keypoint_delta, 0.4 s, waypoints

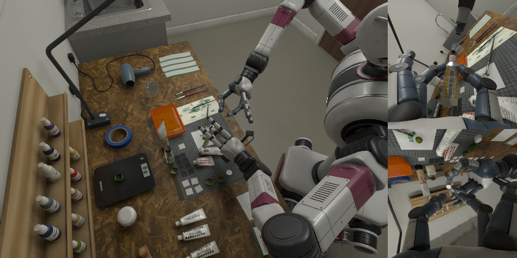R 117 666 580, -55 42 -72, 73 -19 -66, 21, tips 0 -20 145, 23 102 130, 0 18 147, -23 102 130. L 70 704 518, -58 0 81, 45 84 32, 20, tips 0 19 144, 23 -78 145, 0 -18 146, -23 -83 144. Camera 842, -1 80 59, 100 1 0

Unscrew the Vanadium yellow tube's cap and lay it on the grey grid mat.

R488510485504499497497501503t500500500i500501499m500501500r500501499 L495497492516484509532506523t500475488i500500500m500537479r500496496
